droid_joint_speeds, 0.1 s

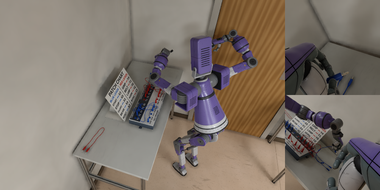R joints 98 112 -39 105 147 -85 -42, 290 -380 419, 16 22 -96, 58 77 27, 10, tips 17 29 107, 18 65 107, 6 43 75, -10 41 66. L joints 105 7 -63 76 43 -87 65, 627 -69 234, 2 -17 -98, -100 -6 -1, 0, tips 18 -35 106, 19 -56 108, 7 -45 63, -10 -44 55. Torso joints 441. Base. Camera -644 1090 1466, 57 -42 -70, -60 -80 -1

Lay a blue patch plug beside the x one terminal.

[0.00, 0.00, 0.00, 0.00, 0.00, 0.00, 0.00, 0.89, 0.000, 0.000, 0.000, 0.000, 0.000, 0.000, 0.000, 0.000, 0.000, 0.000, 0.000, 0.000, 0.53, -0.11, 0.03, -0.32, 0.37, -0.09, -1.41, 1.00, 0.000, 0.000, 0.000, 0.000, 0.000, 0.000, 0.000, 0.000, 0.000, 0.000, 0.000, 0.000, 0.000, 0.000, 0.000, 0.00]
